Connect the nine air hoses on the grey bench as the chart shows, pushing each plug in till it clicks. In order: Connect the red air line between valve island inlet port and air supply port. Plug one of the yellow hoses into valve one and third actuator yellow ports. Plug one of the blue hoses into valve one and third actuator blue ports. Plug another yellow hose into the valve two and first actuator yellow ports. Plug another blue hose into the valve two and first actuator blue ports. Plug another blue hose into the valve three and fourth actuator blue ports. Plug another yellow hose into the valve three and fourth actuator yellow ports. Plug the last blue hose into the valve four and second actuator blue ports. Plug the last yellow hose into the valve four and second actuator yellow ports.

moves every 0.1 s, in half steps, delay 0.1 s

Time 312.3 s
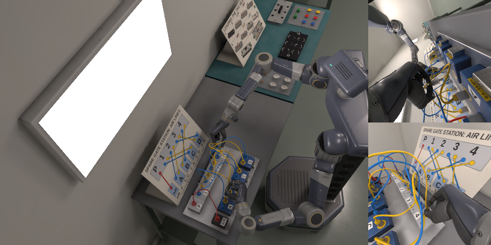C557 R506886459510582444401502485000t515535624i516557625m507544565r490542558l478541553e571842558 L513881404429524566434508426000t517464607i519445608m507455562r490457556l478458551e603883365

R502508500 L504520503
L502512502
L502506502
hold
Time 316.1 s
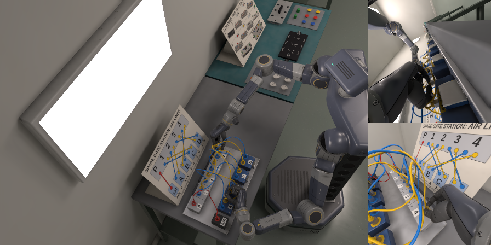C557 R506893460507581442401498486000t517536624i516556625m507545563r490543556l478542551e572846558 L513892402429521567434511426000t514463606i519444609m507455562r490457556l478458551e602885368

R499504496 L501520496
R499500496 L501518496
R500498498 L502512498
R502496500 L502504500
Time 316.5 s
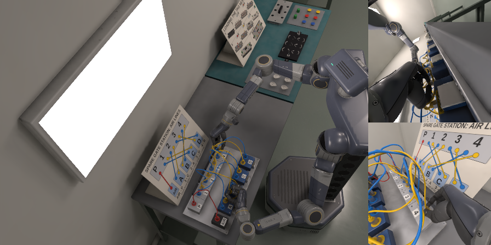C557 R506892459508582443401500485000t516535624i516556625m507545563r490543556l478542551e571846557 L513893402429521567434511426000t514463606i519444609m507455562r490457556l478458551e602886368

R504494501 L502500502
Rt501511496i502490496 L502496500
R502494500t500507498i501493498 L502496500500500500500
Rt500506498i501495498m500500501r500499501l501500501
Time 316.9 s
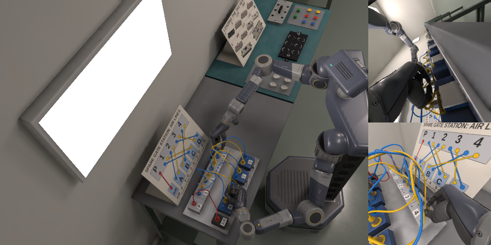C557 R506892459509582444401500485000t515536624i516556625m507545563r490543556l478542551e572845558 L513893403429522567434512426000t515463606i519445609m507455562r490457556l478458551e603886367

Rt500508498i501493498
Rt501509497i501492497
Rt501507498i501494498
Rt501504499i501497499m500500502r500499502l501500501 Lt503490494i501509494m500501503r500501502l500501501
Rt501499500i500503500m500498507r500497504l501498503 Lt502499499i500500498m500502507r500502506l501501503
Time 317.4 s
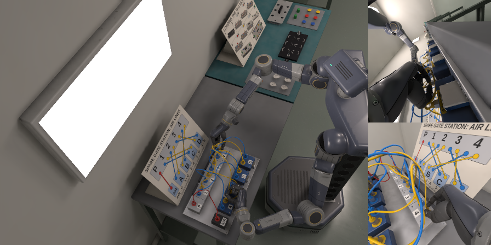C557 R506892459508582444401500485000t515536624i516556625m507545564r490542557l478542552e572845558 L513893403429522567434512426000t516463607i519445608m507455562r490457556l478458551e603886367

Rt501495500i499507500m500497507r499500505l500499505 Lt502506500i499493499m500501507r500501506l501503506
Rt501495500i499507500m499499507r500499504l500499503 Lt502507501i499492500m500500505r500501508l501502507
Rt500496500m499501505 Lt502507500i499492500
Rm500500502r500500502l500500502 Lt501506500i499497500m500500502r500501503
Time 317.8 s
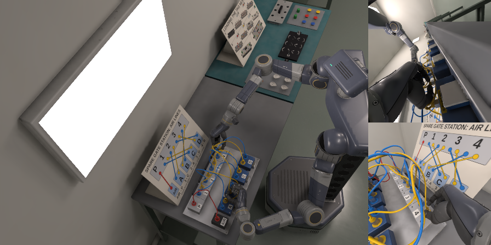C557 R506891459508582444401500485006t515532624i516562625m506543572r490541562l479540556e572845558 L513892402429522567434512426004t517467606i518439607m507457570r490459563l479461557e603886367

Rm500500501r500500502l500500502 Lt501505500m500500504
Rr500500502 Lt501503500
Rr500500502l500500501 Lt501497500i501504499m500500501r500500499
Lt501492498i501508497m500500497r500500497l500500498
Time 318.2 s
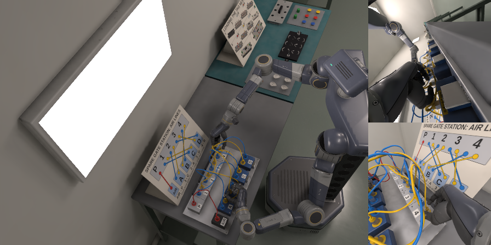C557 R506891459508582444401500485009t515530624i516564625m506543574r490540565l478540558e572845558 L513892403429522567434512426009t517470605i518436607m507457573r490460566l479461559e603886367

R502496502l500499501 L505500497t502489496i502510495l501500497
R503490507 L509496494t501493497i501506497m500500497r500500497
R503478515e502484509 L518492489t500498500i500502500m500500497r500500497l501499497
R500468520 L526488483500500500500t500505503i499496503m500500497
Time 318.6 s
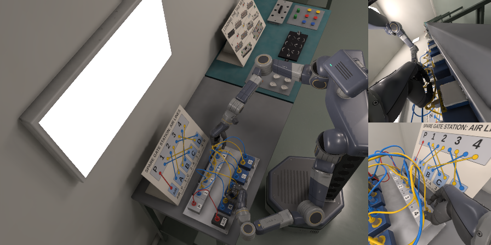C557 R505891459508582444401500485009t515530624i516564625m506543574r490540566l478539559e572845558 L513892402429522567434512426000t518463604i519442605m507457571r490460563l479461557e604886367

R496454530 L528480481500496500500t499510504i498492504m500500502r500500504l500500503
R493438535 L526472483498492500500l500501505
R490426541e509470518 L518462491498486500500r500499504
R489418545500500502500e510464520 L511456498498480498500i500499500m499500504r500500502
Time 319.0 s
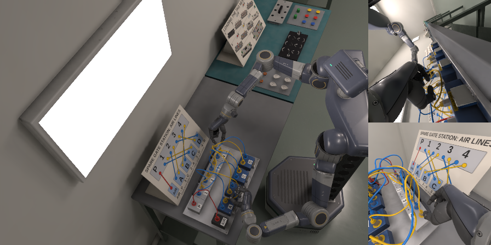C557 R504881465508582444401500485009t515530624i516564625m506543574r490540566l478539559e573840562 L519889397427523564437511424006t517468606i518438608m507457570r490460565l479461558e609887366

R494418550e516468524 L506452501498480498500e516504501
R503422556498502502500e521472529 L504450499498482498500
R516432564 L504452493500488500500
R528442573 L507456487502494500500
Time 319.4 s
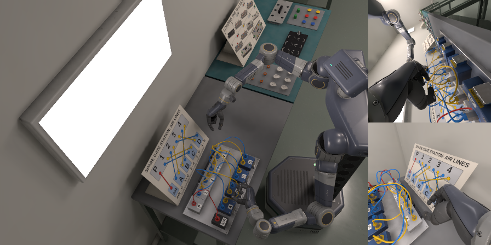C557 R503864476507582443401499486009t515530624i516564625m506543574r490540566l478539559e577833568 L519879396419525553448512415008t517470607i518436608m506457574r490460566l479461560e615888366

R539452579 L512460480504498501500
R547458583500500498500e556492554 L515460476504502503500
R551462582500498498500e559492551 L519460477
R549462579e558494544 L520462480502502502500
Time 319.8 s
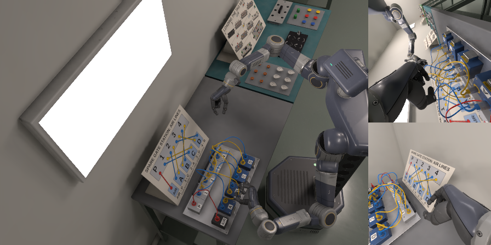C557 R510853493506582443401499487009t515530624i516564625m506543574r490540566l478539559e588830579 L521870392418524552450513414008t517470607i518436608m506457574r490460566l479461560e615885364

R541468569500498498500 L519466486499500504500
R534474556 L516472493500498502500
R523482537 L509480496
R514490523 L505488497500498500500
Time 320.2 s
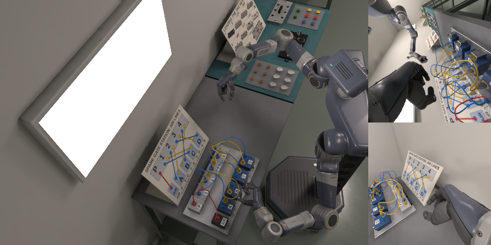C557 R519846507508582443401499486009t515530624i516564625m506543574r490540566l478539559e599830588 L525863389417523552450512414008t517470607i518436608m506457574r490460566l479461560e617883361

R508496510 L502494498
hold
hold
hold
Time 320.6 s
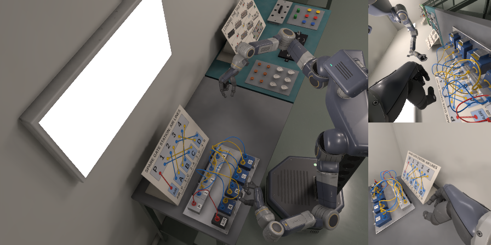C557 R520845510508582443401500486009t515530624i516564625m506543574r490540566l478539559e601830589 L525861388417523551451512414008t517470607i518436608m506457574r490460566l479461560e617883361

hold
hold
L502500500
hold
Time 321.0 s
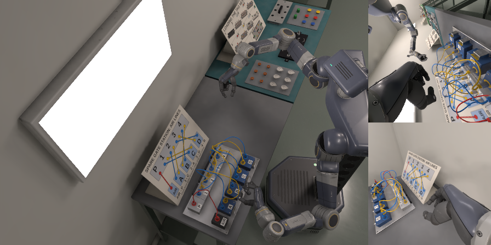C557 R520845510508582443401500486009t515530624i516564625m506543574r490540566l478539559e601830589 L525861388417523551451512414008t517470607i518436608m506457574r490460566l479461560e617883361

hold
hold
hold
hold
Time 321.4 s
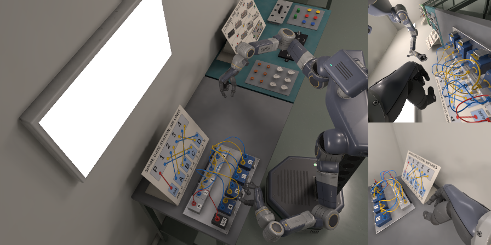C557 R520845510508582443401500486009t515530624i516564625m506543574r490540566l478539559e601830589 L525861388417523551451512414008t517470607i518436608m506457574r490460566l479461560e617883361

done
